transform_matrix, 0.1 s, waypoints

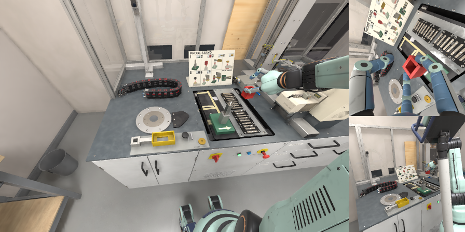R 485 -251 1172, 76 0 -65, -65 0 -76, 51, tips 0 -40 146, 26 15 153, -26 14 153. Base. Camera 53 200 1497, 66 -10 -74, -14 -99 0
matrix: -0.003 -0.651 0.759 0.485 -1.000 0.004 -0.001 -0.251 -0.003 -0.759 -0.651 1.172; gripper: 0.051; thumb: 0.000 -0.040 0.146; index: 0.026 0.015 0.153; middle: -0.026 0.014 0.153
base: 0.000 0.000 0.000

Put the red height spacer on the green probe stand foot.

matrix: -0.004 -0.650 0.760 0.485 -1.000 0.005 -0.001 -0.252 -0.003 -0.760 -0.650 1.171; gripper: 0.035; thumb: 0.000 -0.039 0.146; index: 0.014 0.013 0.151; middle: -0.014 0.013 0.151
base: 0.009 0.029 -0.012
